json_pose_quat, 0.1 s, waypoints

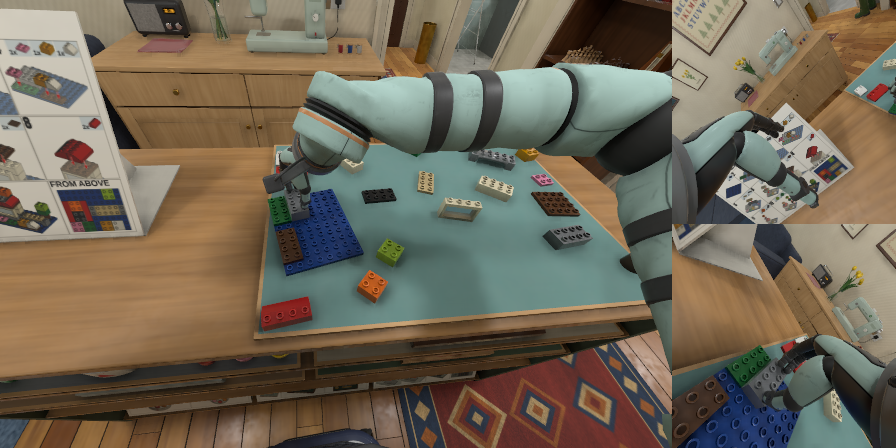R 564 -4 49, 0 0 -100, 92 38 0, 37, tips 13 14 104, 18 64 105, 3 64 105. L 503 278 332, 0 0 -100, -100 0 0, 81, tips 13 10 103, 18 -89 104, 3 -90 105. Base. Head -9 32. Camera 250 -12 345, 63 -13 -77, -14 -99 5
{"right": {"position": [0.564, -0.004, 0.049], "rotation": [0.000, 0.555, 0.832, 0.002], "gripper": 0.037, "thumb": [0.013, 0.014, 0.104], "index": [0.018, 0.064, 0.105], "middle": [0.003, 0.064, 0.105]}, "left": {"position": [0.503, 0.278, 0.332], "rotation": [0.001, 0.707, -0.707, 0.000], "gripper": 0.081, "thumb": [0.013, 0.010, 0.103], "index": [0.018, -0.089, 0.104], "middle": [0.003, -0.090, 0.105]}, "base": [0.000, 0.000, 0.000], "head": [-0.149, 0.551]}

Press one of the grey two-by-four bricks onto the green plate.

{"right": {"position": [0.564, -0.005, 0.044], "rotation": [0.000, 0.555, 0.832, -0.002], "gripper": 0.036, "thumb": [0.013, 0.014, 0.105], "index": [0.018, 0.063, 0.105], "middle": [0.004, 0.064, 0.105]}, "left": {"position": [0.504, 0.277, 0.332]}, "head": [-0.144, 0.544]}
